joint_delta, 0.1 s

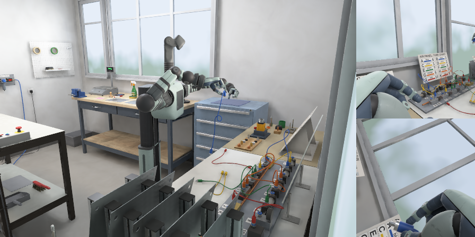R joints 121 85 111 133 66 11 -64, 460 -293 442, 66 -1 -75, 71 34 62, 2, tips 10 29 104, 14 49 105, 5 38 52, -8 36 46. L joints 88 87 101 90 40 -64 -69, 436 330 316, -20 -80 -56, -81 46 -36, 16, tips 13 -19 104, 13 -60 106, 5 -36 62, -8 -34 55. Torso joints 788. Base. Camera 632 -1579 632, -30 92 -25, 95 31 -1

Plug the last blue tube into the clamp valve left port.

R460421448482496583462498t502510497i501491497m500500500r500500500 L500500500500500500500499t500500500i500500500m500500500 B500500500
